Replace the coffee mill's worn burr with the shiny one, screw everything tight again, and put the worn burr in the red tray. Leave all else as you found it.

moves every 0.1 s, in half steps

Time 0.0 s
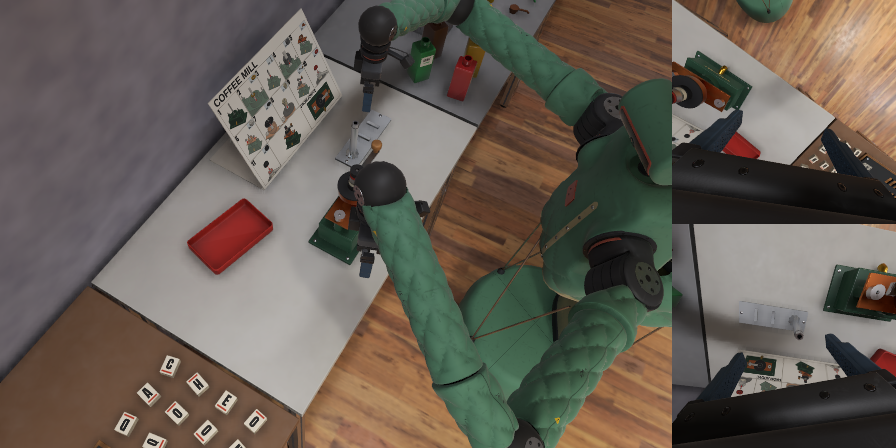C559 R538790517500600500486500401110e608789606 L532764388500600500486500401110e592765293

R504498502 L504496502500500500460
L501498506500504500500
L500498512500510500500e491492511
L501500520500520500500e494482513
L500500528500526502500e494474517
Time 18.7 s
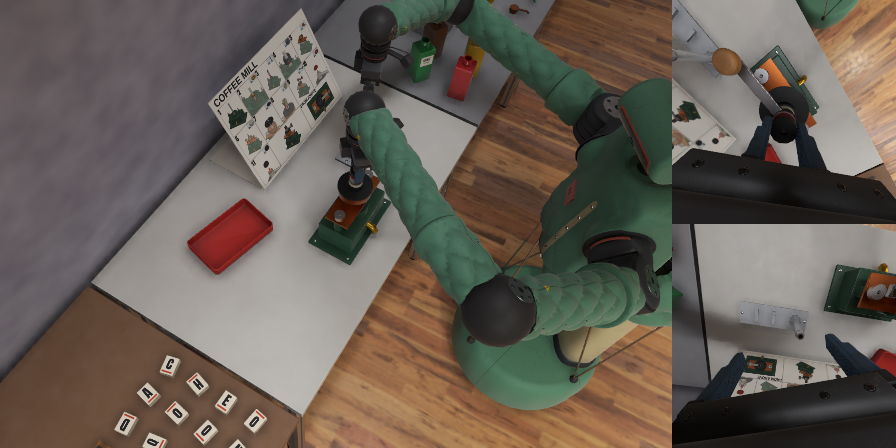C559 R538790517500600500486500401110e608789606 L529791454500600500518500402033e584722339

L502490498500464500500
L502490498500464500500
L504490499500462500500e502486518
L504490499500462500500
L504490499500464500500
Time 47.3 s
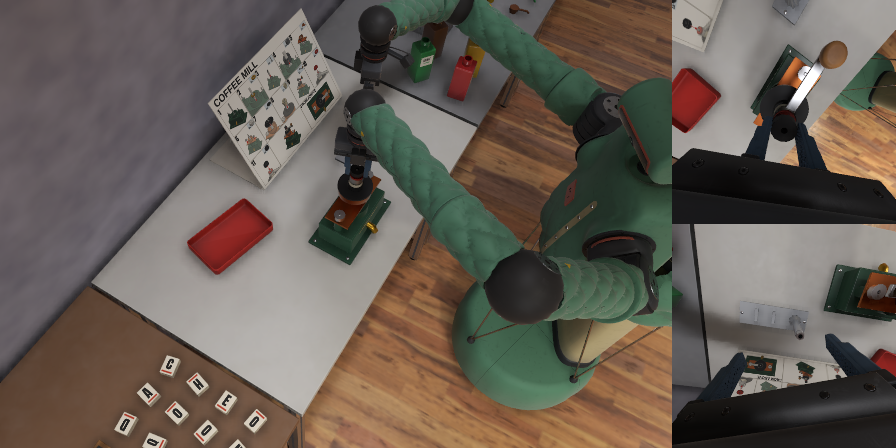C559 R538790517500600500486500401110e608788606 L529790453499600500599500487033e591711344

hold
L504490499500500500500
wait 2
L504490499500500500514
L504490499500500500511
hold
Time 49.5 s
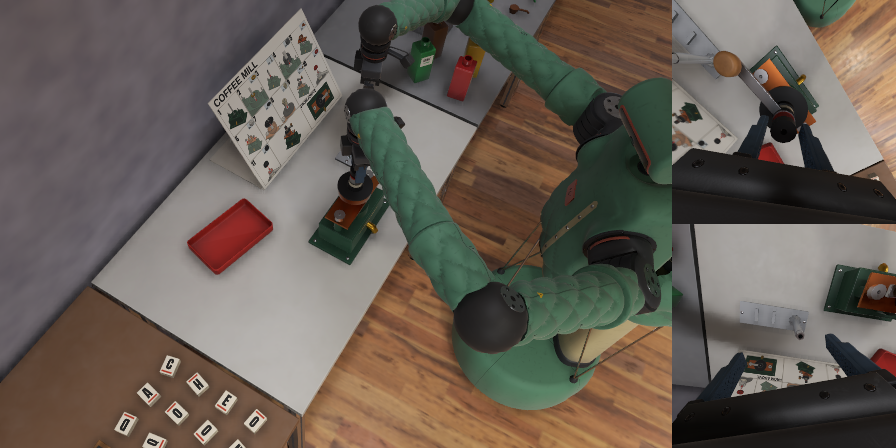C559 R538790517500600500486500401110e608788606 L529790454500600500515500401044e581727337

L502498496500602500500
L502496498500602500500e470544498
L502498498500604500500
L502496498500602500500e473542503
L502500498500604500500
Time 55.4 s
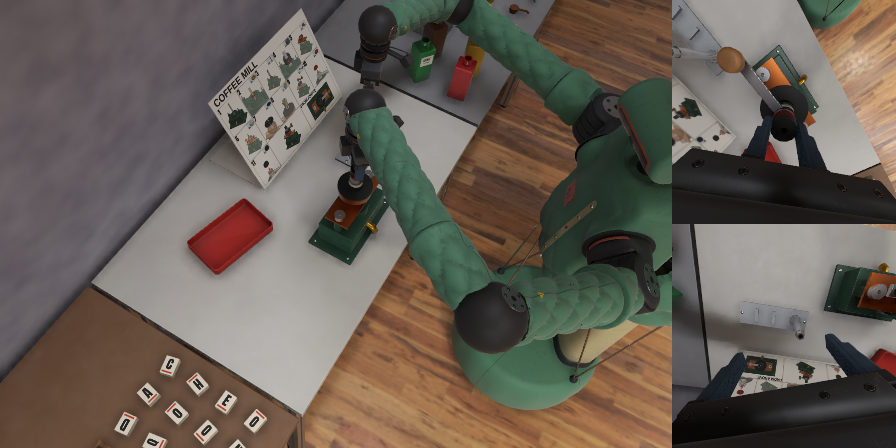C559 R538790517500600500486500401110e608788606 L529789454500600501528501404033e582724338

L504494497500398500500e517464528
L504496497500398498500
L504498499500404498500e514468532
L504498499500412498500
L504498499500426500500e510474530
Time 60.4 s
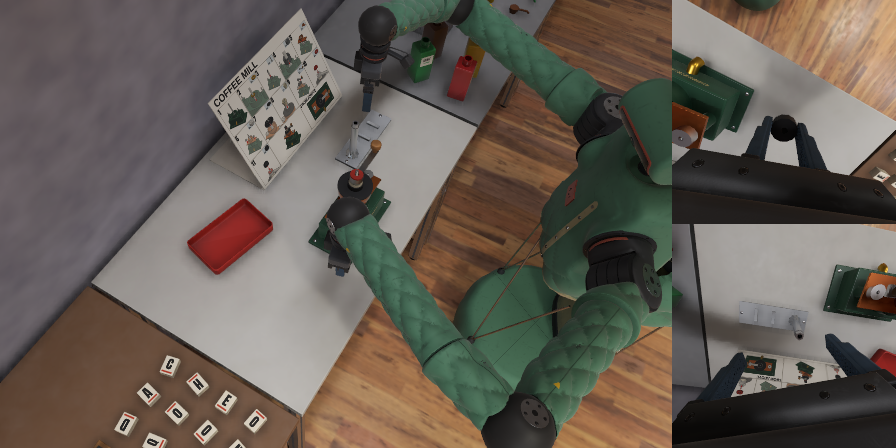C559 R538790517500600500486500401110e608788606 L522817403500600500469500405033e593750299

L503568480500536500500e487542490
L503574480500532502500
L502574486500524502500
L503570492500514500500e481530504
L504558499
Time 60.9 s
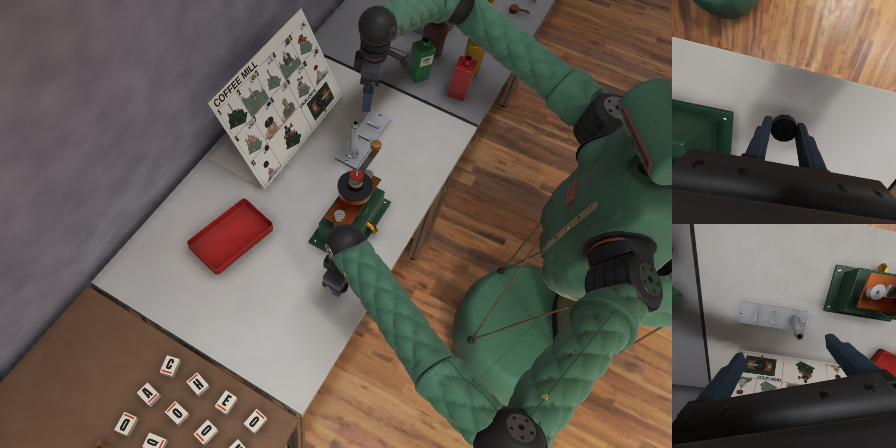C559 R538790517500600500486500401110e608788606 L522837399500600500449500414033e592760295

L504540501
L502520502
L502504502
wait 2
L502496500
hold
L502496502
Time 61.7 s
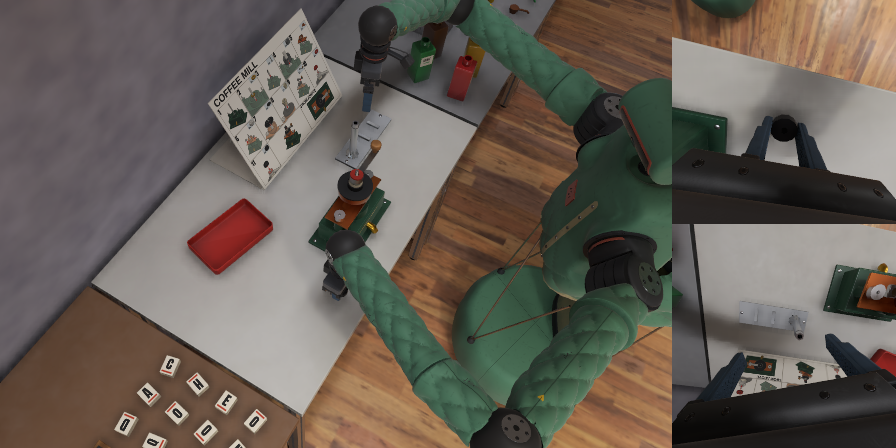C559 R538790517500600500486500401110e608788606 L522842399500600500449500414033e591762295

L501496504
hold
hold
hold
L502500500
L502504500
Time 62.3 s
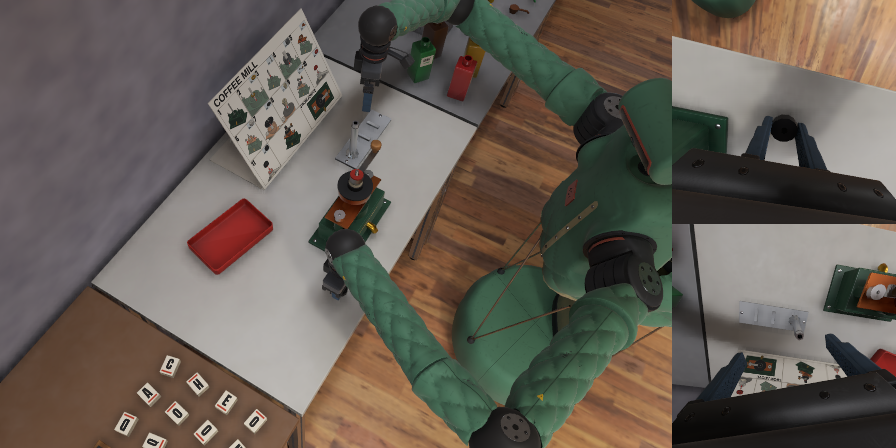C559 R538790517500600500486500401110e608788606 L522842400500600500449500414033e590762295

L502508502
L502512502
L502514502
L502514500
L502510500
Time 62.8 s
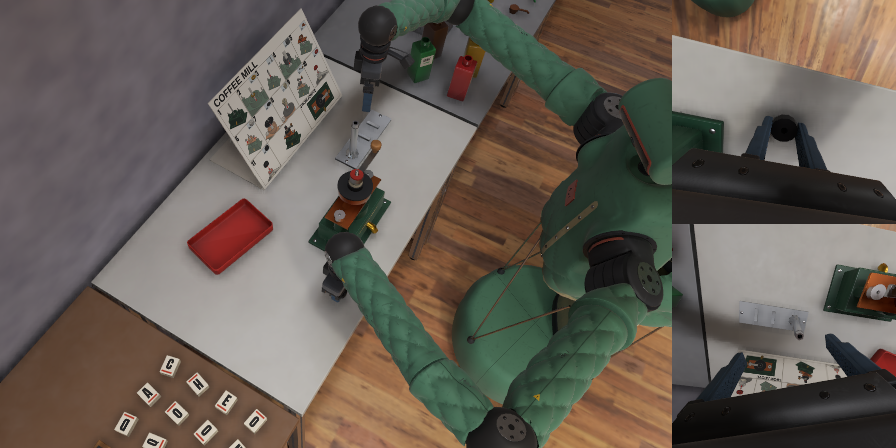C559 R538790517500600500486500401110e608788606 L522846400500600500449500414033e589764296

L502504500e488500513
L502500500
hold
hold
hold
L502498502500500500517
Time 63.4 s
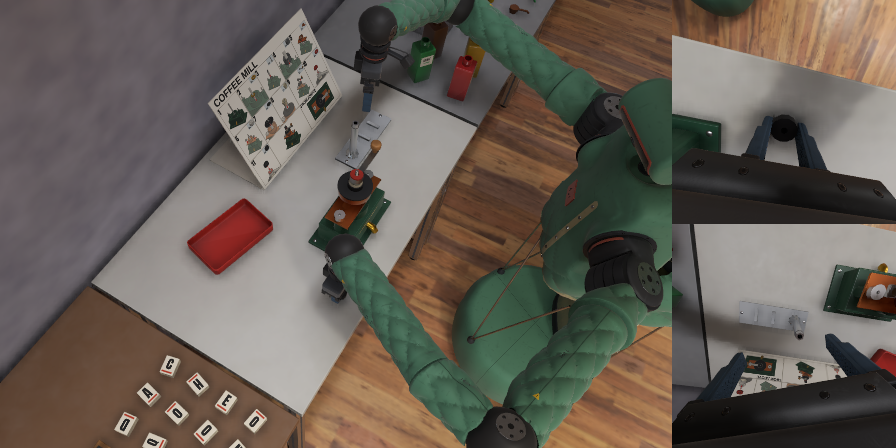C559 R538790517500600500486500401110e608788606 L522847400500600500449500414033e589764296

hold
L502496500
hold
hold
hold
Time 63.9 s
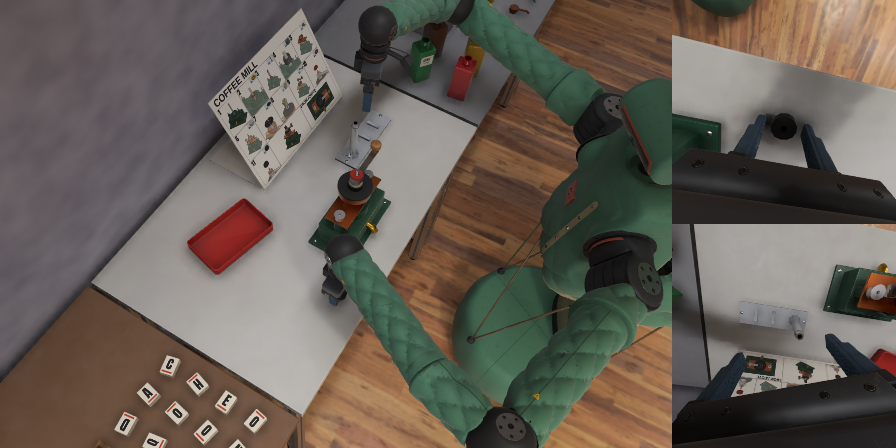C559 R538790517500600500486500401110e608788606 L522847400500600500449500414050e589764296

L502480502
L502462502
L504440502
L504428501e503476508
L502416500
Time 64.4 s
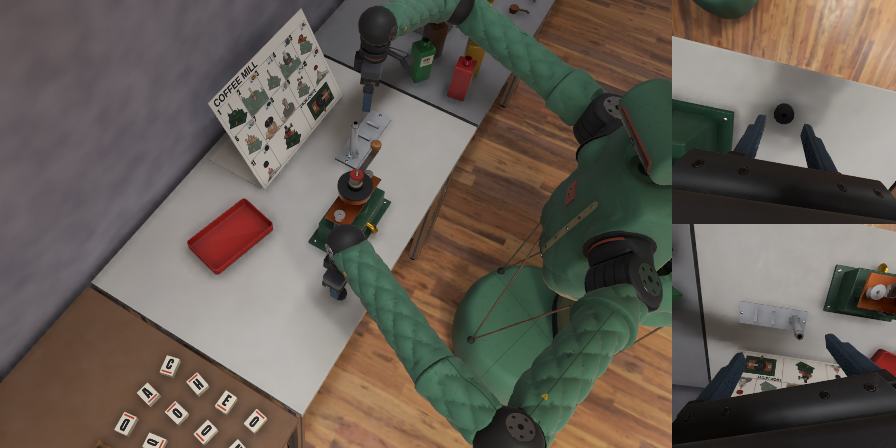C559 R538790517500600500486500401110e608788606 L522834400500600501449501414050e591760295

L500412502
L502410502e500470514
L501410504
L503410510
L504412517e495466526
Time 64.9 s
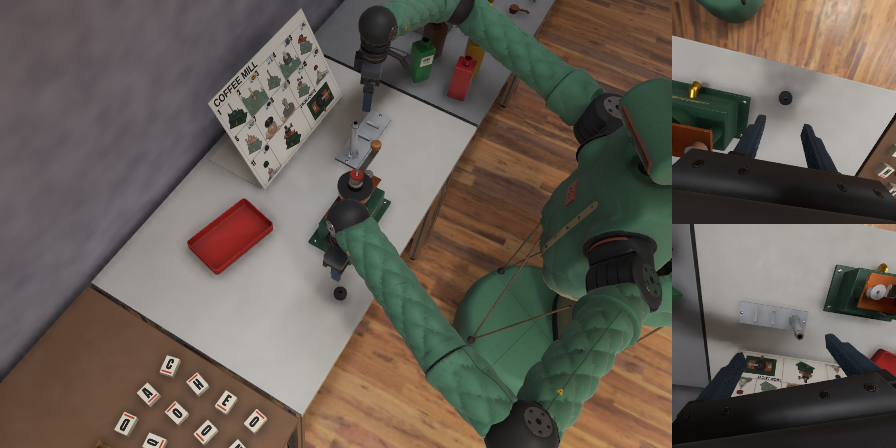C559 R538790517500600500486500401110e608788606 L522813401500600501449501414050e594752296

L507414527
L507418537
L510428548e478464546
L512432560
L513442570
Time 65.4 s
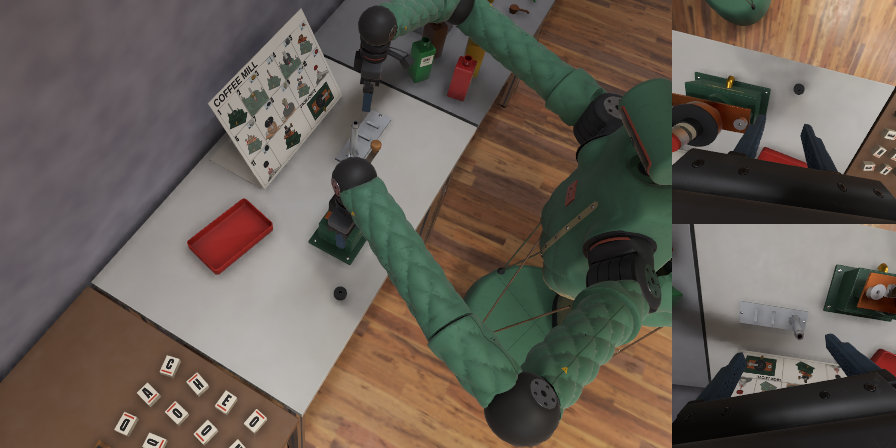C559 R538790517500600500486500401110e608788606 L524791413500600500449500414050e593741305

L512456576e468466564
L513462574
L513464568
L513470554e477480552
L509476537
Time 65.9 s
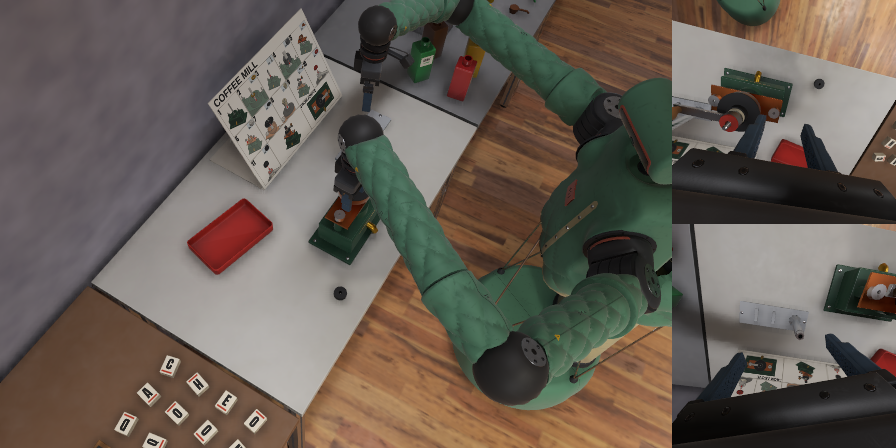C559 R538790517500600500486500401110e608789606 L526782431500600500449500414050e588733319

L506486519
L503494506
hold
hold
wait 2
L504498499
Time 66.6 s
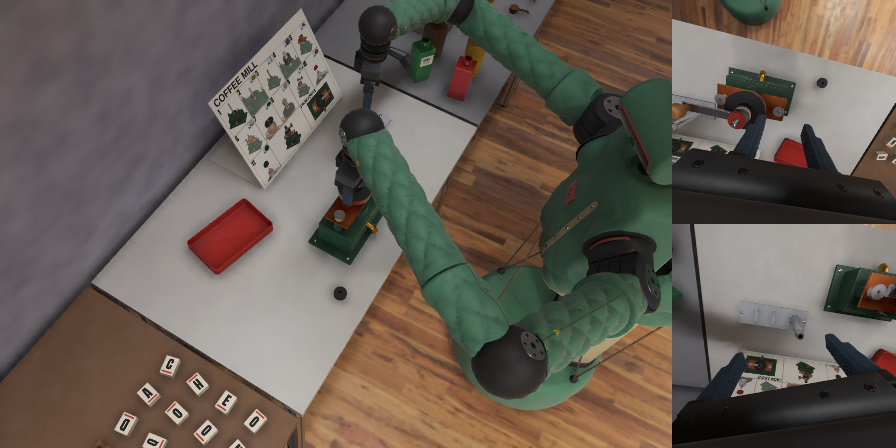C559 R538790517500600500486500401110e608789606 L527781432500600500449500414050e587731321

hold
hold
hold
L503498508
L505496521
L508496533
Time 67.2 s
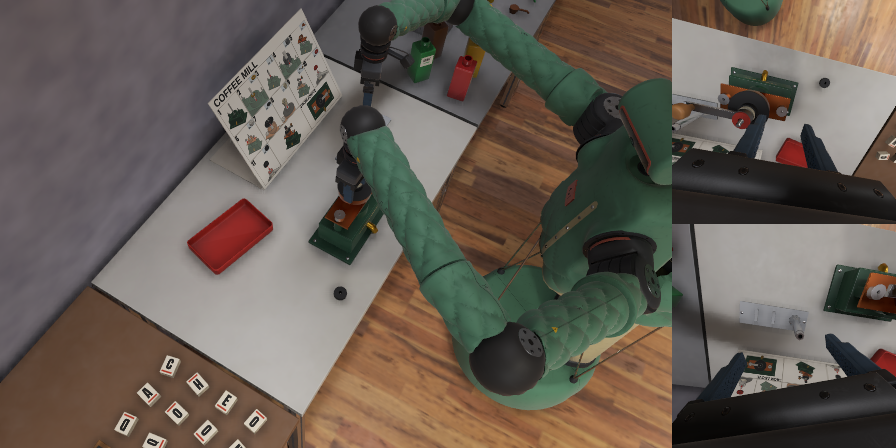C559 R538790517500600500486500401110e608789606 L527781435500600500449500414050e586731322

L509498543e479492542
L508498549
L507496553
L510500552
L510504550e476498549
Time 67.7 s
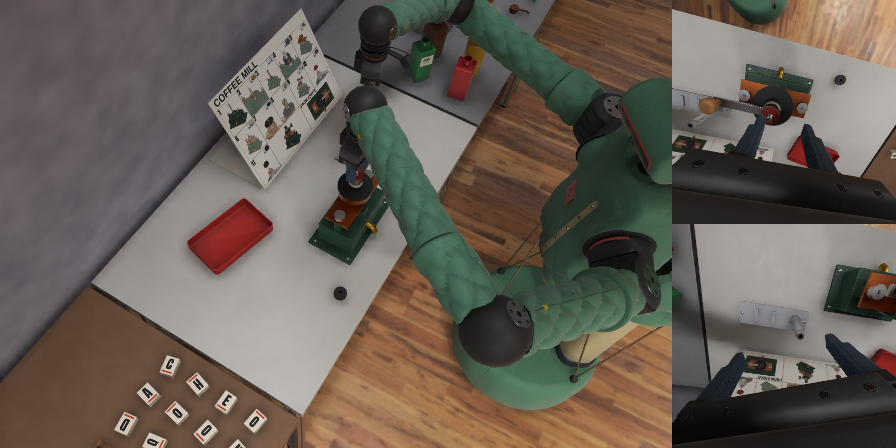C559 R538790517500600500486500401110e608789606 L529782449500600500449500414050e582728332

L507516539
L505526525
L503530510
L502524500
L502512496
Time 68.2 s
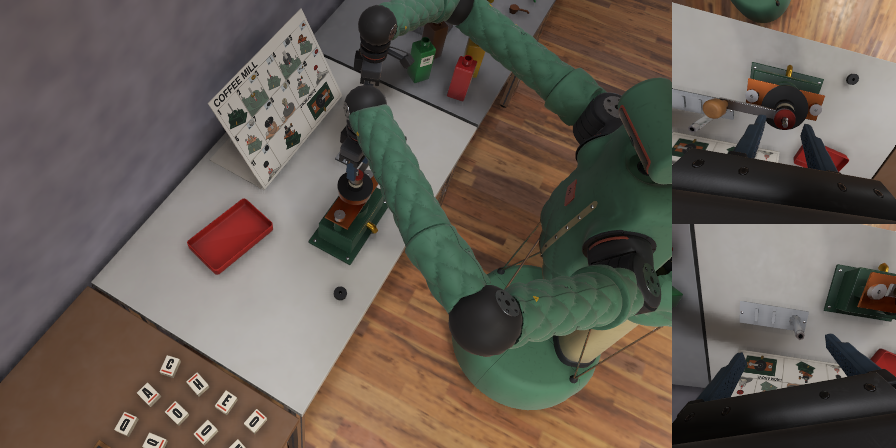C559 R538790517500600500486500401110e608789606 L530789454500600500449500414050e579729337

hold
hold
hold
L502502498500500500494
L500506498
L500510498e491506509
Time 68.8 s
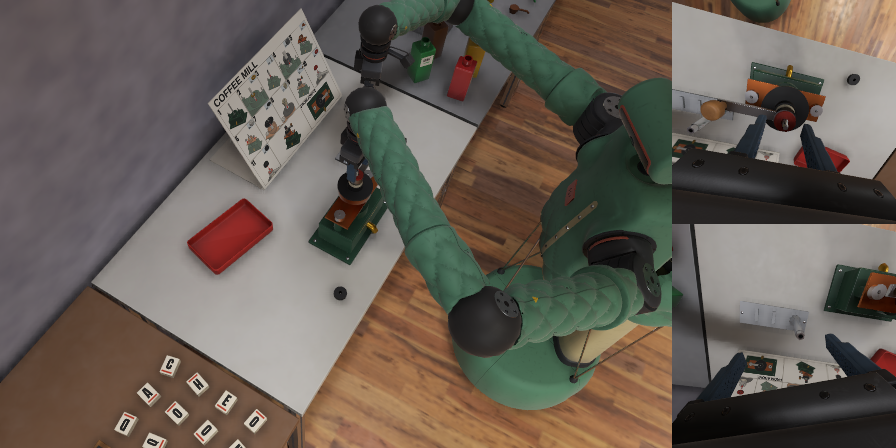C559 R538790517500600500486500401110e608789606 L530790454500600500449500414043e579730337

L500512498
L502512498
L502512496
L502510496
L502508498
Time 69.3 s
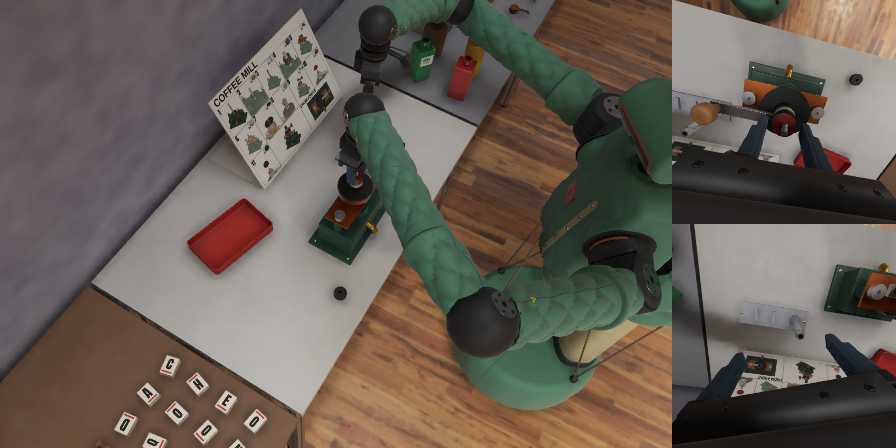C559 R538790517500600500486500401110e608788606 L529793454500600500449500414044e578731337

hold
hold
hold
L502496498500500500497
hold
hold
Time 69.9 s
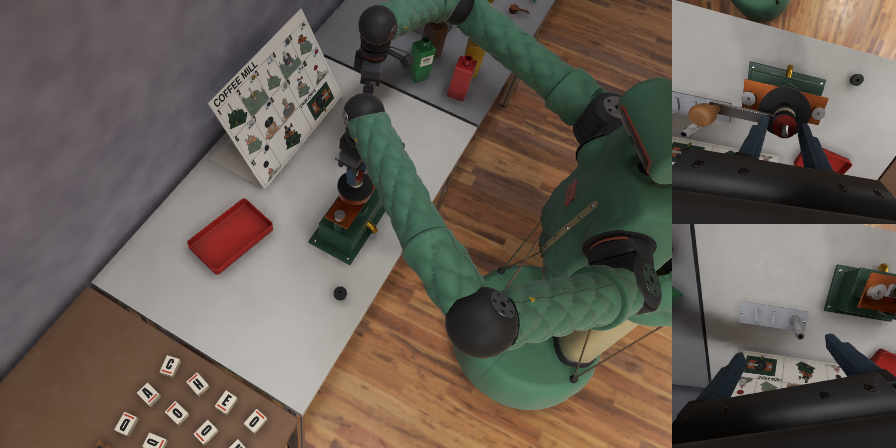C559 R538790517500600500486500401110e608788606 L529794454500600500449500414041e578731337

L502498498500500500497
hold
L502498496500500500497
hold
L502498498502500502497
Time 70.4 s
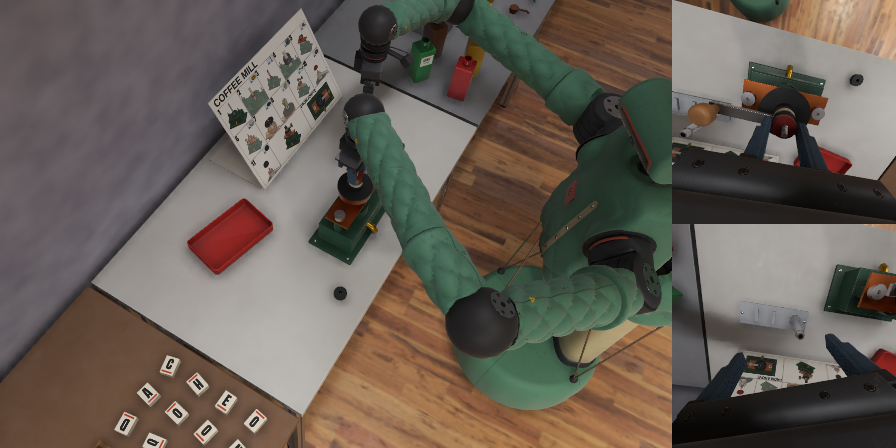C559 R538790517500600500486500401110e608788606 L529794454501600500449500414035e578731337

hold
L502498498500500500500
hold
hold
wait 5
L502498498500500500505
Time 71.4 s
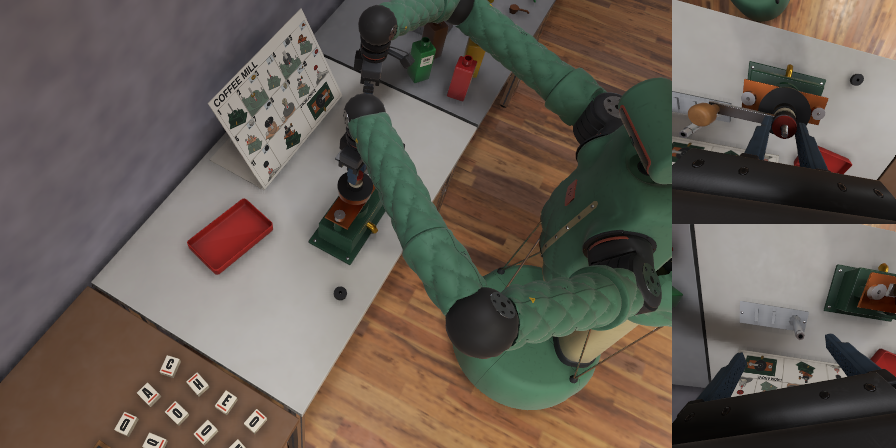C559 R538790517500600500486500401110e608788606 L529794454500600500449500414034e578731337

hold
hold
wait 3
L502496498
L502494498
hold
